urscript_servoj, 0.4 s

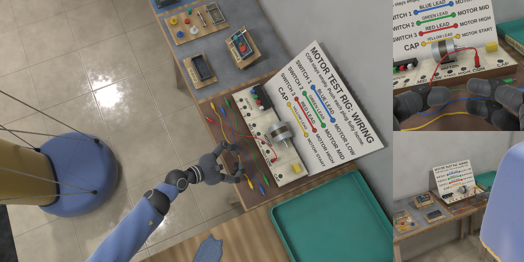R joints 21 54 -56 94 17 -28 167, 872 -433 97, 91 1 -41, -10 -96 -25, 20, tips 0 -22 159, 15 20 160, -15 20 160. Torso joints 927. Base. Camera 654 -549 1081, 11 27 -96, 92 -39 0
servoj([0.3651, 0.9416, -0.9688, 1.6395, 0.2968, -0.4880, 2.9138])
rq_move(222)
set_thumb([0.000, -0.022, 0.159])
set_index([0.015, 0.020, 0.160])
set_middle([-0.015, 0.020, 0.160])
set_torso([0.927])
set_base([0.000, 0.000, 0.0000])

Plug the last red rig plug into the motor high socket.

servoj([0.1894, 0.8318, -0.5729, 1.7217, -0.0972, -0.5981, 3.0082])
set_thumb([0.000, -0.022, 0.160])
set_base([0.000, 0.000, -0.0004])
